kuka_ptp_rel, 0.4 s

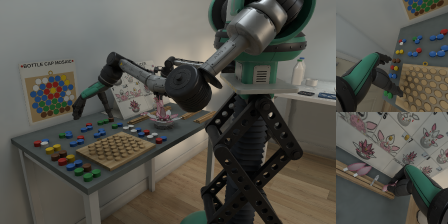R joints -18 29 29 102 23 -71 23, 326 -529 82, -14 10 -99, 75 -64 -17, 0, tips 15 38 125, 17 52 126, 6 43 72, -10 40 64, -22 40 57. L joints 45 15 -56 85 14 -76 53, 549 14 166, 0 0 -100, -100 0 0, 96, tips 15 12 123, 21 -106 124, 4 -106 125, -13 -107 122, -28 -104 102. Torso joints 356. Base. Camera 279 882 476, 0 -95 -32, -100 0 1

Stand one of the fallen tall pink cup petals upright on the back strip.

R: PTP_REL {A1 0.01, A2 0.01, A3 0.05, A4 0.07, A5 0.02, A6 -0.09, A7 -0.02}
R: GRIP(0.2)
